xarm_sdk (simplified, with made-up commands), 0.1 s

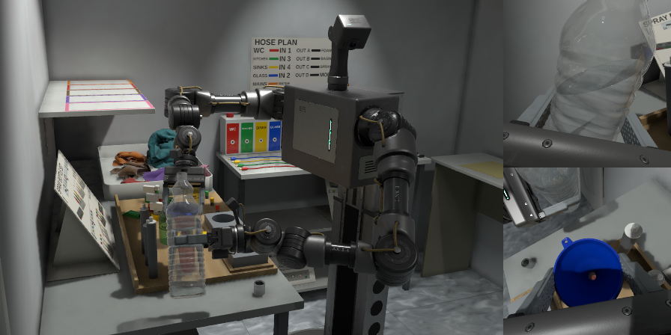R 601 32 197, 32 55 -77, 86 -51 0, 83. L 686 198 189, 94 -35 0, -30 -81 -51, 79. Base. Camera 1110 1188 695, -51 -81 -29, -85 53 2
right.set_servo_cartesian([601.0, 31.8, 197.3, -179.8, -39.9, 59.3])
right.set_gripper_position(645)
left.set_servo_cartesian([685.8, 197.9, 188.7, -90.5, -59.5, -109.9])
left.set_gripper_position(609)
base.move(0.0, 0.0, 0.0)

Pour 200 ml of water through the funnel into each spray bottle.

right.set_servo_cartesian([599.7, 30.5, 198.0, -179.8, -39.9, 59.3])
right.set_gripper_position(623)
left.set_servo_cartesian([679.8, 199.5, 193.4, -90.2, -54.4, -110.2])
left.set_gripper_position(551)
